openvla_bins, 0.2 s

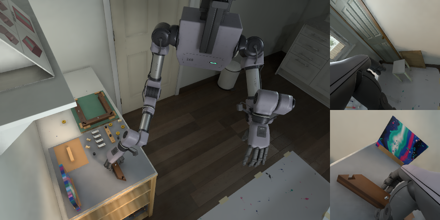R -285 321 1187, -11 69 72, -84 32 -43, 45, tips 15 17 124, 23 77 125, 5 77 125, -11 40 66, -27 38 59. L 329 166 844, -8 67 73, 14 -72 68, 96, tips 15 12 123, 26 -105 124, 5 -106 125, -16 -106 122, -40 -102 103. Base. Camera 1142, 8 -67 -73

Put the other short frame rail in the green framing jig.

128 128 128 128 128 128 101 128 128 128 128 126 128 128 126 128 128 128 128 128 128 128 128 128 128 128 128 128 255 128 128 128 128 128 128 128 128 128 128 128 128 128 128 128 128 128 128
